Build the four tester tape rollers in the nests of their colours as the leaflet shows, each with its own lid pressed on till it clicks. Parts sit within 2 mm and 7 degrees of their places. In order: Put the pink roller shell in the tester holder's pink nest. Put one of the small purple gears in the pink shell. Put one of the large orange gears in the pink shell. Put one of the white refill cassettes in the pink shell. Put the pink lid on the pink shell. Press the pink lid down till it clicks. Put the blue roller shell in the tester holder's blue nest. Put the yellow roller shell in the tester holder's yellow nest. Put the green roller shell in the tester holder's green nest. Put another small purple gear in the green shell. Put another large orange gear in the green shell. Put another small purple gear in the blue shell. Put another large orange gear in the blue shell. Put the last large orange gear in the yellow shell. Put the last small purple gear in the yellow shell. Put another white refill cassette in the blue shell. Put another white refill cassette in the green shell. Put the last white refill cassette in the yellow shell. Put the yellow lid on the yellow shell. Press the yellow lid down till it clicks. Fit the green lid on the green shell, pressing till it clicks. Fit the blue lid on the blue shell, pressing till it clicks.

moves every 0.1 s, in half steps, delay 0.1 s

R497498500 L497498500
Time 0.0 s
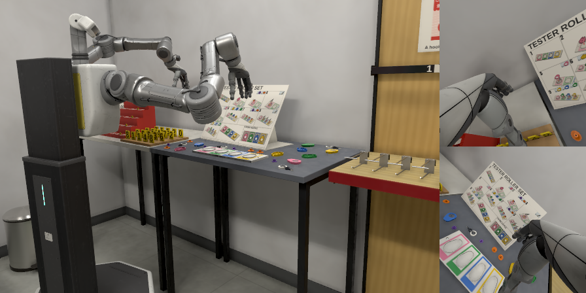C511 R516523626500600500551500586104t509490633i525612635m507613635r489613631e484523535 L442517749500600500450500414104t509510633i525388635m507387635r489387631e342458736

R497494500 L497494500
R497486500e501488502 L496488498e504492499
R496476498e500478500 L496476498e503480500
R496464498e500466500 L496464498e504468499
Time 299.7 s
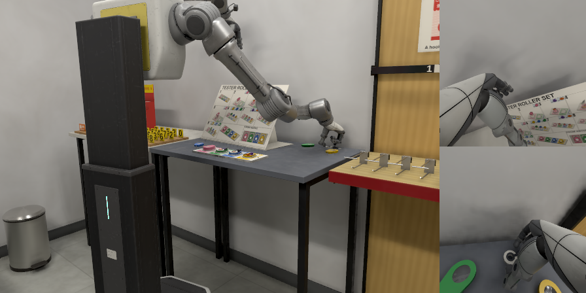C511 R625586662490593534596500527026t515522622i517580624m506547580r489543571e545528572 L516465711500600500450500414104t509510633i525388635m507387635r489387631e416405698

R496504498
hold
hold
hold
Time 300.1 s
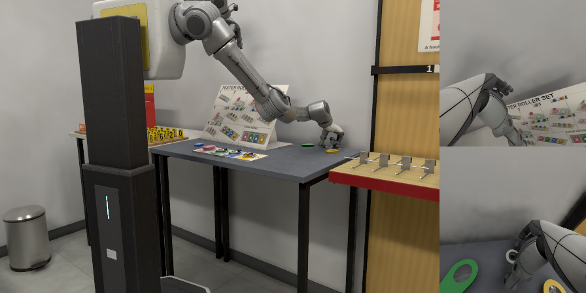C511 R625587662490593535596500527026t515522622i517580624m506547580r489543571e544528573 L516464711500600500450500414104t509510633i525388635m507387635r489387631e416405698

Rt500502500i500498500
Rt501505500i501494500
hold
Rt501505500i501494500
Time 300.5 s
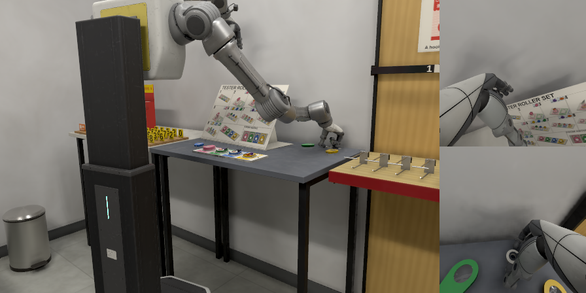C511 R625587662490593535596500527021t515525622i517576624m506547580r489543571e544528573 L516465711500600500450500414104t509510633i525388635m507387635r489387631e416405698

Rt501505500i500495500
Rt501505500i500495500
Rt501505500i501494500
Rt500500499i500497500
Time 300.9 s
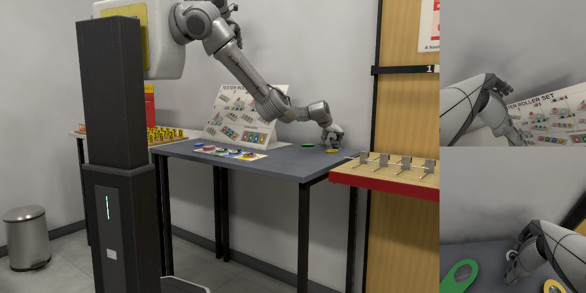C511 R625587662490593535596500527013t516530622i518571624m506547580r489543571e544528573 L516464711500600500450500414104t509510633i525388635m507387635r489387631e416405698

Rt500504499i500496498m500500499
Rt501506498i501494497m500500497r500501498
Rt501507498i501494497m500500496r500500497
Rt501508498i501493497r500500497
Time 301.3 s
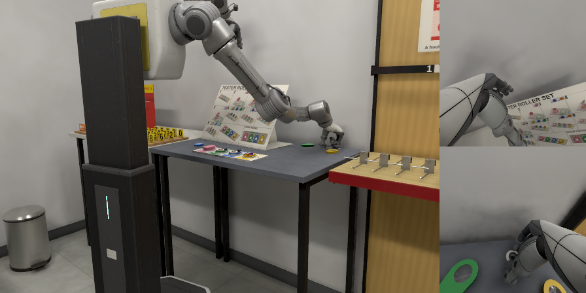C511 R625587662490593535596500527013t516530622i518570624m506547578r489544570e544528573 L516465711500600500450500414104t509510633i525388635m507387635r489387631e416405698

Rt501509498i501492497m501500497r500500497
Rt501507499i501494498m501500497r500500497
Rm500500497r500500497
Rm500500497r500500497
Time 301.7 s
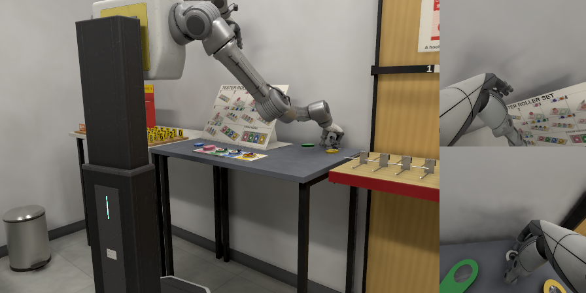C511 R625587662490593535596500527012t516530622i518570624m507547574r489544566e544528573 L516465711500600500450500414104t509510633i525388635m507387635r489387631e416405698

Rm500500497r500501497
R497496500
Rm500501498r500501498
R497494500
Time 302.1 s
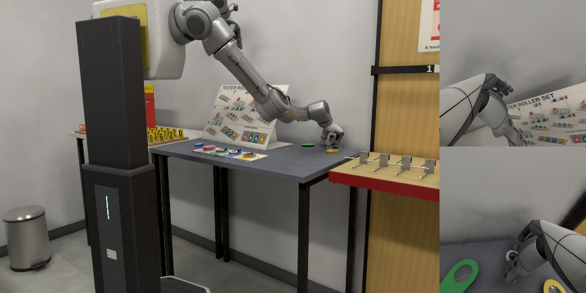C511 R625587662490593535596500527012t516530623i518570624m507547571r489545563e544528573 L516465711500600500450500414104t509510633i525388635m507387635r489387631e416405698

R497492500m500501498r500501499
R497490500
R497484500
R496478498
